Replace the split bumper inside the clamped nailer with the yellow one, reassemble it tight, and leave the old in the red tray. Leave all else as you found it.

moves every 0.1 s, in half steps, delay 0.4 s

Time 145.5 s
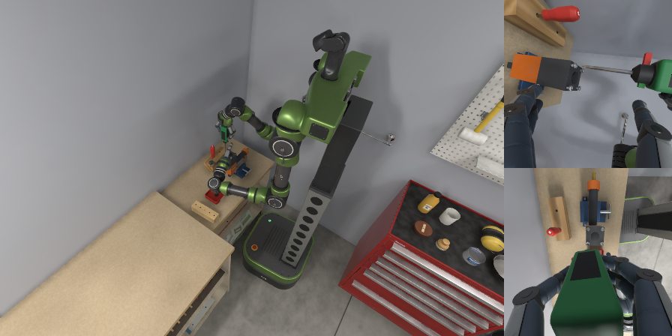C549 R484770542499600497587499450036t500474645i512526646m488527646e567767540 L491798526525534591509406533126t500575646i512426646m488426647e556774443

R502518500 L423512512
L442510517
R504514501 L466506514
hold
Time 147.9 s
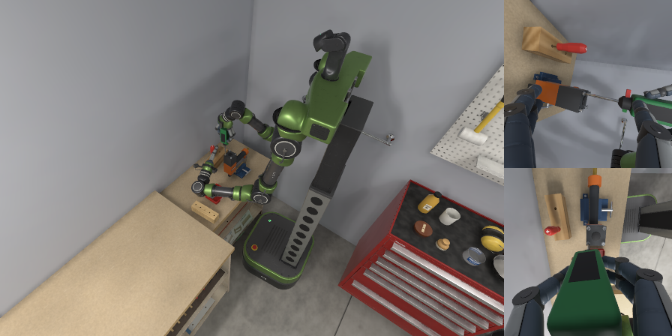C549 R483774542498600497587500450036t500474645i512526645m488527646e570769540 L471801522525534591509406533126t500575646i512426646m488426647e536773448

R504514501
R504514501
hold
hold
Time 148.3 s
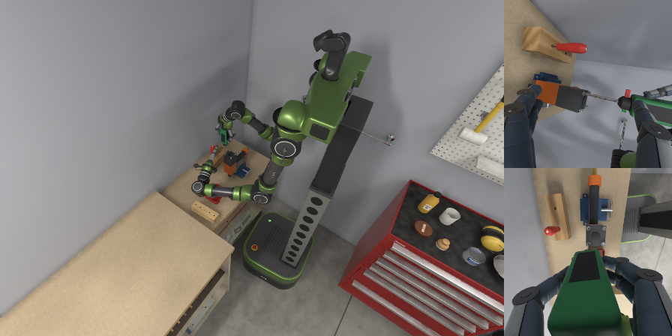C549 R483774542498600497587500450036t500474645i512526645m488527646e570769540 L471801522525534591509406533126t500575646i512426646m488426647e536773448

hold
hold
hold
hold
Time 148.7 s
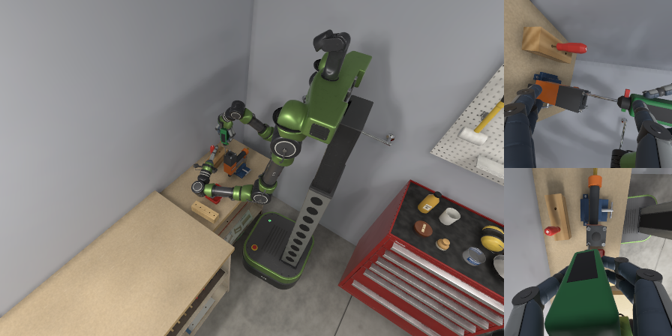C549 R483775542499600497587500451036t500473645i512525645m488527646e570769540 L471801522525534591509406533126t500575646i512426646m488426647e536773448

hold
R504502499500500498500
R504494499500496498500
R504484499
R506474501
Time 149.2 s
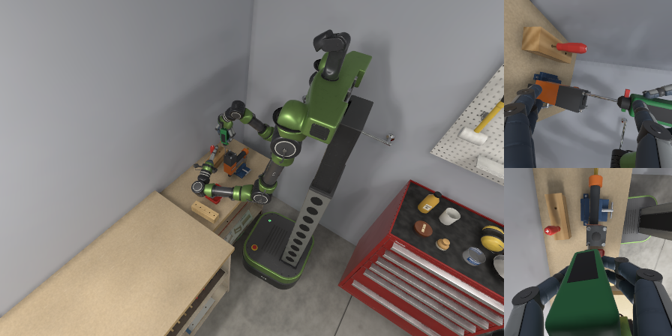C549 R483775542498600497588500452036t500473645i512525645m488528646e570769540 L471801522525534591509406533126t500575646i512426646m488426647e536773448

R514466502500504500500
R525460504500510502500
R543458505t500526490i500481494
R562472508
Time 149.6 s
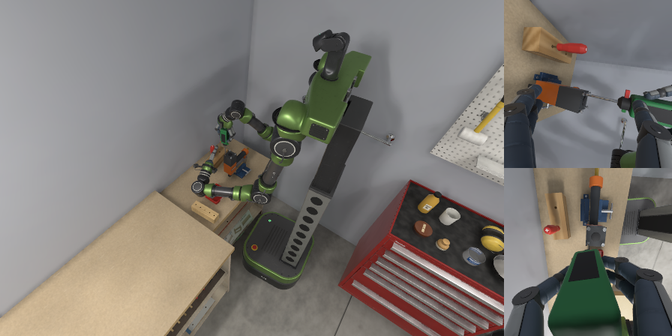C549 R483774542500600496589499454036t500473645i512526645m488527646e570769540 L471801522525534591509406533126t500575646i512426646m488426647e536773448

R573494511
R571502513
R556506511
R540508508
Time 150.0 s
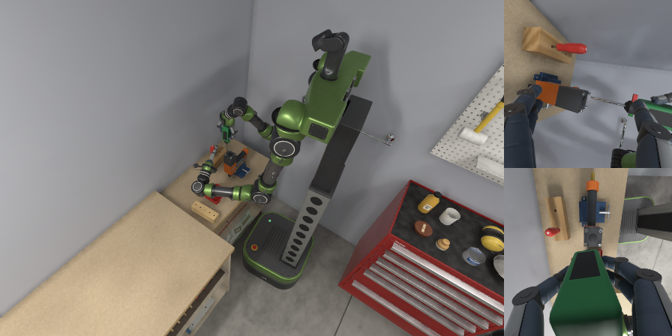C549 R486770542499600497587499451036t500473645i512526646m488527647e569768540 L471801522525534591509406533126t500575646i512426646m488426647e537773448

R523506504
hold
hold
R504498499
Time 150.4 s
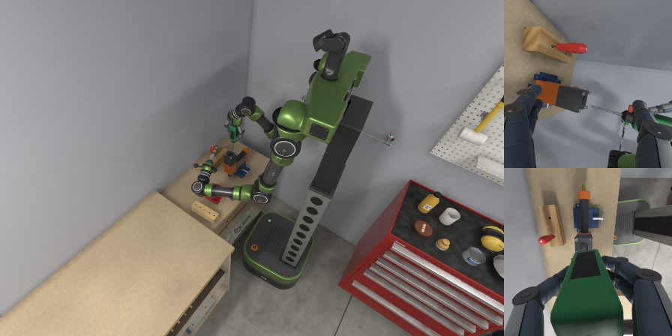C549 R496769544498600497587500450036t500473645i512526646m488527647e577771541 L471801522525534591509406533126t500575646i512426646m488426647e536773448

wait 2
R504498499502500498500
R506500499501502496500
R504506499
R504512499
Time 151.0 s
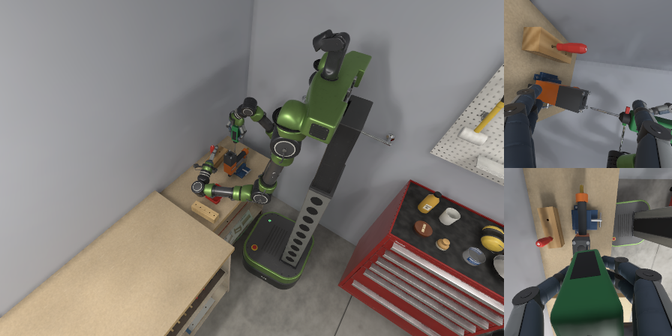C549 R499771545499600497587499450036t500473645i512526646m488527647e580772541 L471801522525534591509406533126t500575646i512426646m488426647e536773448

R502518500
R504522499
R504518499
R504514499
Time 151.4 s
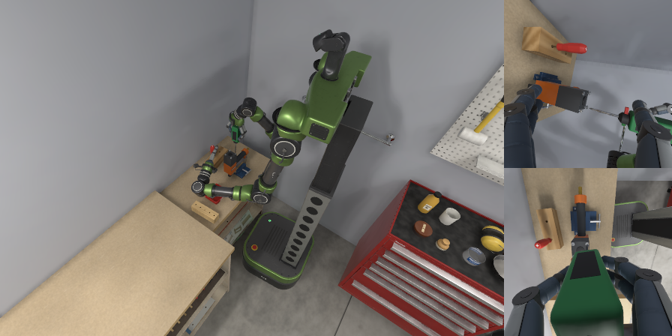C549 R499771545501600497586498450036t500473645i512526646m488527647e579772541 L471801522525534591509406533126t500575646i512426646m488426647e536773448

hold
hold
R502514502
hold
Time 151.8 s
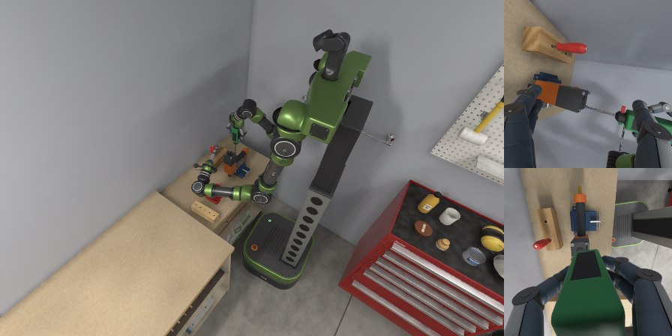C549 R499773544501600497586498449036t500474644i512526646m488527647e581772541 L471801522525534591509406533126t500575646i512426646m488426647e536773448

hold
hold
hold
R504514499
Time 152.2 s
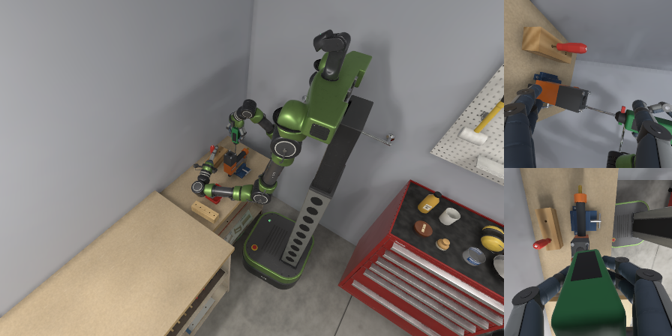C549 R499773544500600497586498449036t500474644i512526646m488527647e581772541 L471801522525534591509406533126t500575646i512426646m488426647e536773448

hold
R504514499
R504514501
R504514501
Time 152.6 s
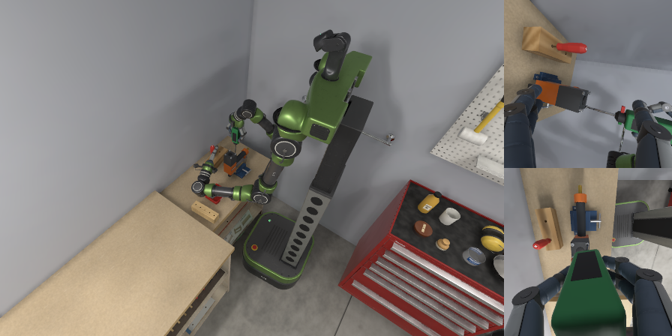C549 R499774544500600497586498449036t500474644i512526646m488527647e581772541 L471801522525534591509406533126t500575646i512426646m488426647e536773448

R504514501
hold
hold
R504514501
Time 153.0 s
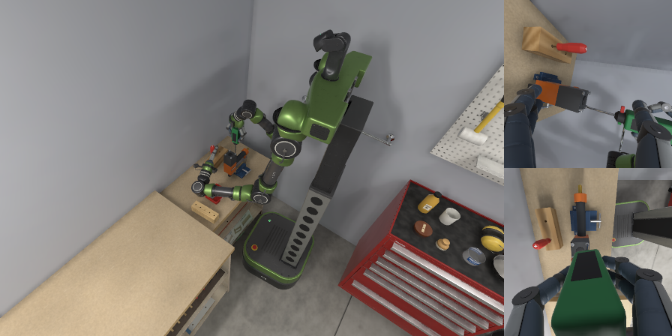C549 R499774544500600497586498449036t500474644i512526646m488527647e581772541 L471801522525534591509406533126t500575646i512426646m488426647e536773448

hold
R504514501
hold
R504514499
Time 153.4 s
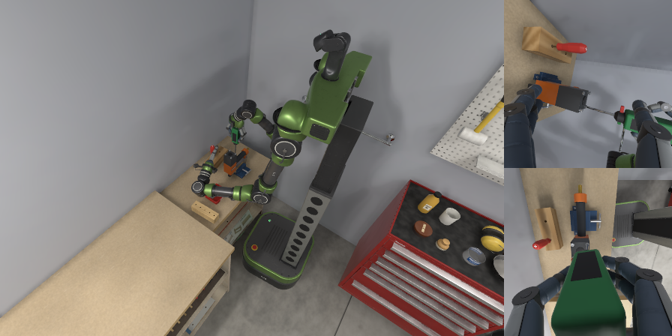C549 R499774544500600497586498449036t500474644i512526646m488527647e581772541 L471801522525534591509406533126t500575646i512426646m488426647e536773448

hold
R504514499
hold
hold
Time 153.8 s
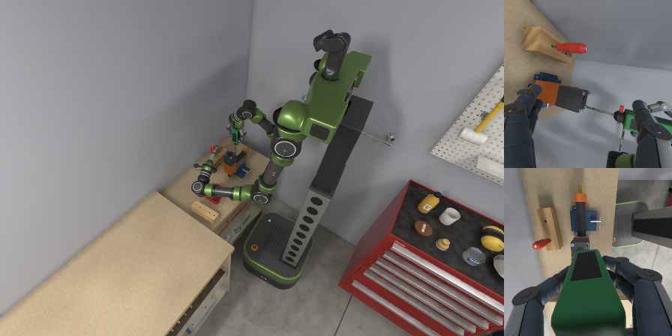C549 R499774544500600497586498450036t500474644i512526646m488528647e581772541 L471801522525534591509406533126t500575646i512426646m488426647e536773448

hold
hold
Ri500480494m500477493
hold
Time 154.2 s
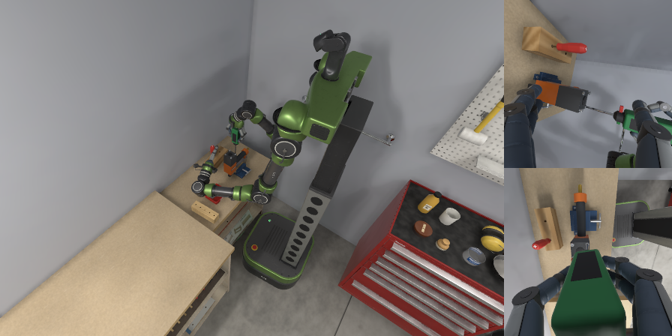C549 R499775544500600497586498450036t500474644i512526646m488528647e582772541 L471801522525534591509406533126t500575646i512426646m488426647e536773448

hold
hold
hold
R504504501500498500500
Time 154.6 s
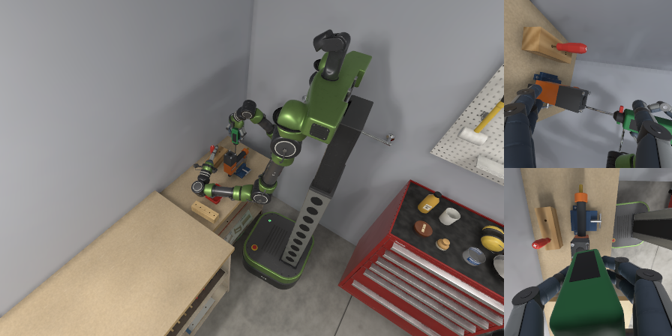C549 R499775544501600497587498451036t500474644i512526645m488528647e582772541 L471801522525534591509406533126t500575646i512426646m488426647e536773448

R504494501500494500500
R504484501
R502474502
R495466507500504500500
R484460513500508500500
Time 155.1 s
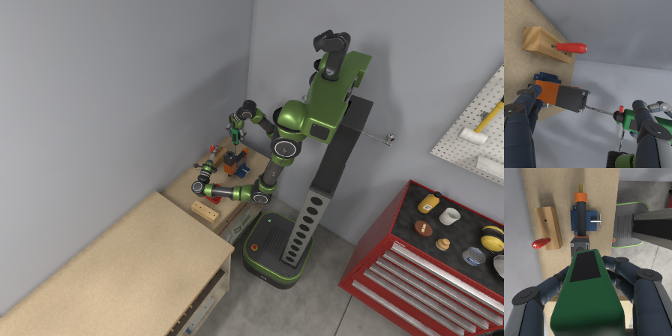C549 R499775544500600497587498451036t500474644i512526645m488528646e582772541 L471801522525534591509406533126t500575646i512426646m488426647e536773448

R468472525500508500500
R455488534
R455498534
R468506525500502500500
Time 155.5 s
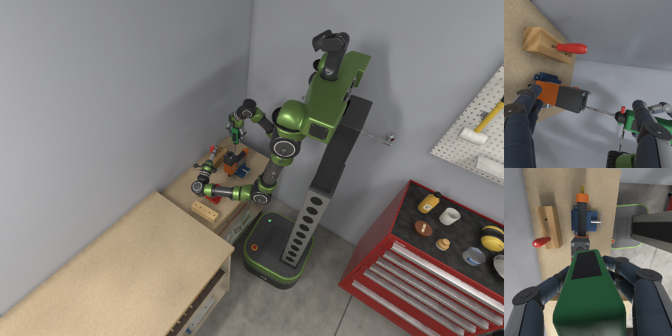C549 R499772545501600497588498453036t500474644i512526646m488528647e580772541 L471801522525534591509406533126t500575646i512426646m488426647e536773448

R484506515
hold
hold
hold
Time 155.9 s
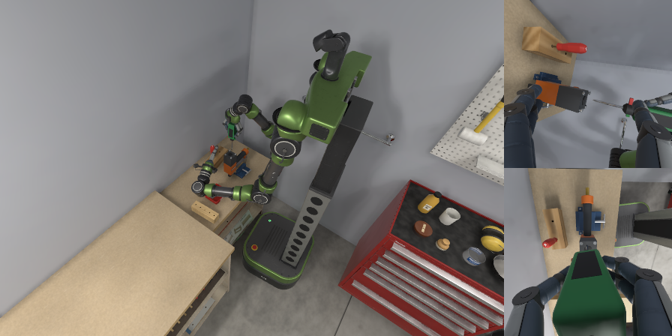C549 R493769549501600497587498450036t500474644i512526646m488528647e573770542 L471801522525534591509406533126t500575646i512426646m488426647e536773448

hold
hold
R500504500
R500512500
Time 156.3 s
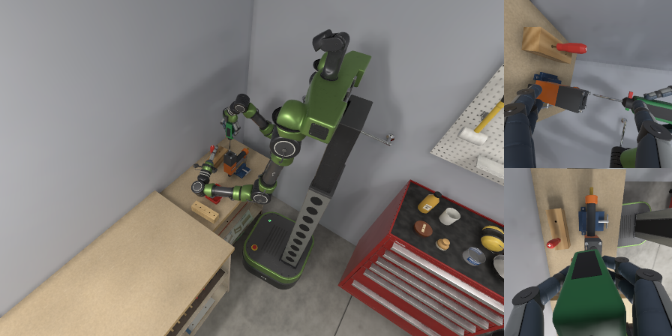C549 R490770551501600497586498450036t500474644i512526646m488528647e572769543 L471801522525534591509406533126t500575646i512426646m488426647e537773448

R500520500502500498500
R502524500
R502520500
hold
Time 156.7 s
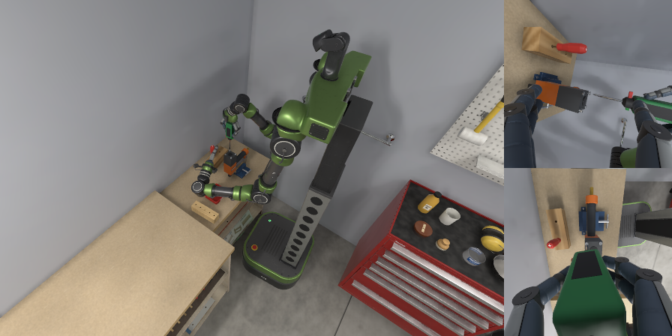C549 R490771551501600497586498450036t500474644i512526646m488528647e572769543 L471801522525534591509406533126t500575646i512426646m488426647e537773448

hold
R502514502
L500500502
hold
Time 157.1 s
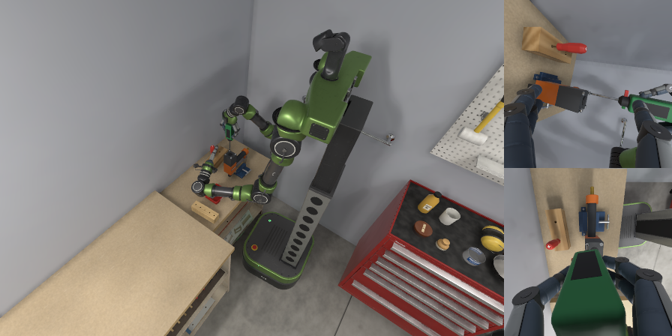C549 R490773551502600498586497450036t500474644i512526646m488528647e573770542 L471801522525534591509406533126t500575646i512426646m488426647e537773448

hold
R504514501
hold
hold
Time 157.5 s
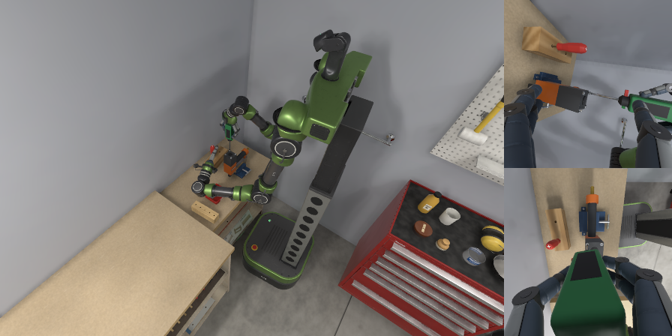C549 R490773551502600498586498450036t500474644i512526646m488527646e573770542 L471801522525534591509406533126t500575646i512426646m488426647e536773448

R504514501
hold
hold
R506514501500500500500
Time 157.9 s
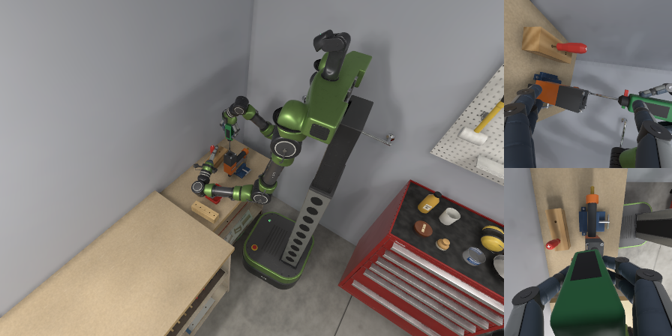C549 R490774551502600498586497450036t500474644i512526646m488527646e573770543 L471801522525534591509406533126t500575646i512426646m488426647e536773448

Rt500524491i500479493m500478493
R504514501
hold
R504514499
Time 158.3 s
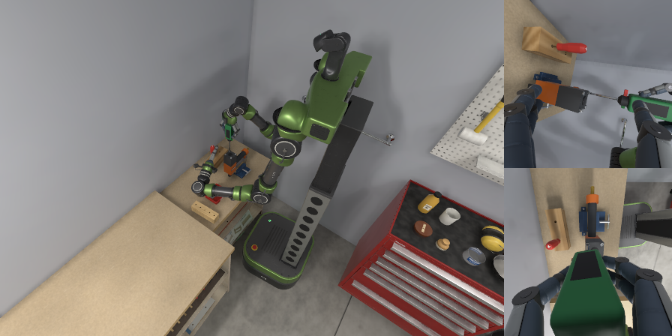C549 R490774551502600498586497450036t500474644i512526646m488527646e573770543 L471801522525534591509406533126t500575646i512426646m488426647e536773448

hold
hold
R504514501
R504514501
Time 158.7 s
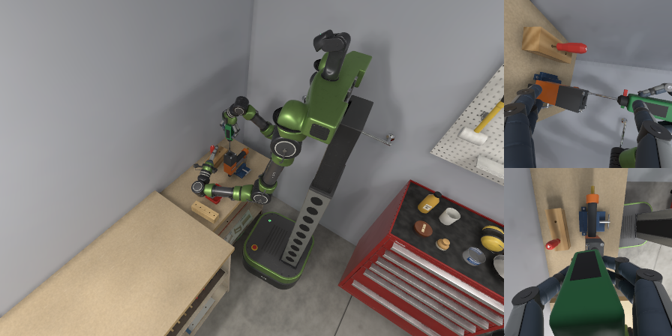C549 R490774551502600498586498450036t500474644i512526645m488527646e573770543 L471801522525534591509406533126t500575646i512426646m488426647e536773448

hold
hold
R504514501
hold
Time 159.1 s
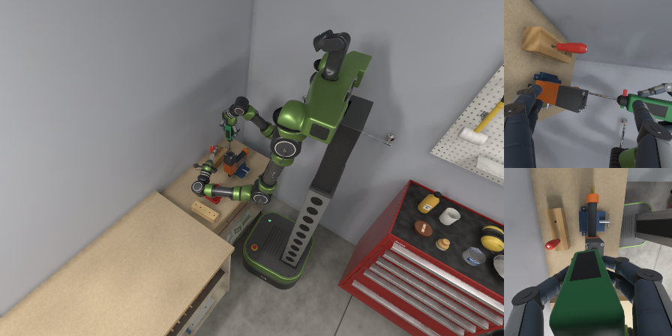C549 R490774551501600498586498450036t500474644i512526645m488527646e573770543 L471801522525534591509406533126t500575646i512426646m488426647e536773448

hold
hold
hold
hold
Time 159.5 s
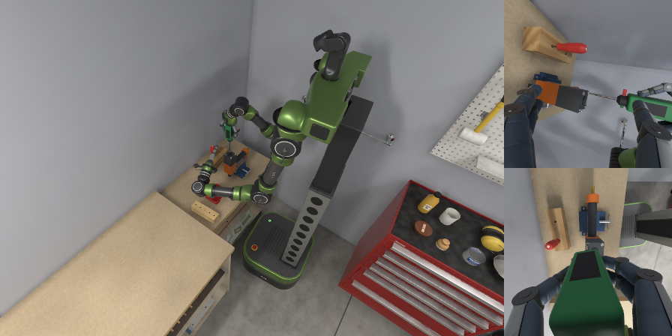C549 R490775551501600498586498450036t500474644i512526645m488527646e573770543 L471801522525534591509406533126t500575646i512426646m488426647e536773448

hold
hold
hold
R504504499500498500500
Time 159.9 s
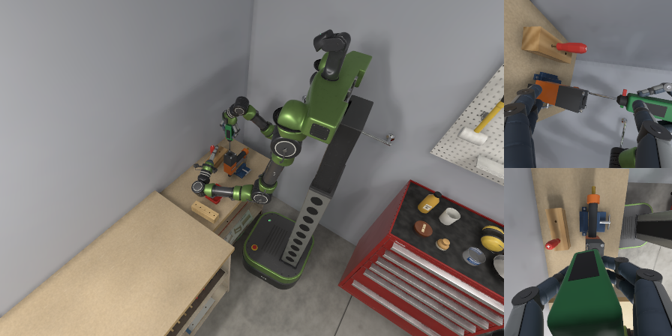C549 R490775551501600498587498451036t500474644i512525645m488528646e574770543 L471801522525534591509406533126t500575646i512426646m488426647e536773448

R504494499500494500500
R504484499
R504474497
R507466491500504500500
R507460479500510500500
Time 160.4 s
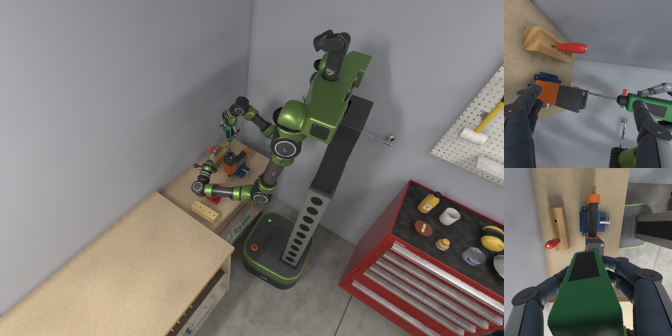C549 R490775551501600498588498452036t500474644i512526645m488528646e574770543 L471801522525534591509406533126t500575646i512426646m488426647e536773448

R512468460t500526490i500481494
R513482441500506500500
R513494431
R515502431
